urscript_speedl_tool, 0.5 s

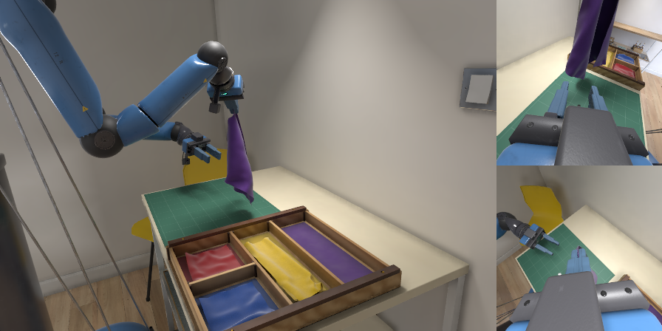R -52 143 1029, 15 67 73, 98 -4 -17, 2. L -150 329 1156, 67 31 -68, -71 0 -70, 40. Base. Camera 1286, -2 31 95, 100 7 0

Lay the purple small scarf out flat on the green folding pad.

speedl(in_tool([-0.008, -0.004, -0.015, 0.24, 0.01, -0.21]), a=5) # right
rq_move(242) # right
speedl(in_tool([-0.007, -0.011, 0.001, -0.12, 0.00, 0.04]), a=5) # left
rq_move(145) # left
set_base([0.000, 0.000, 0.000])
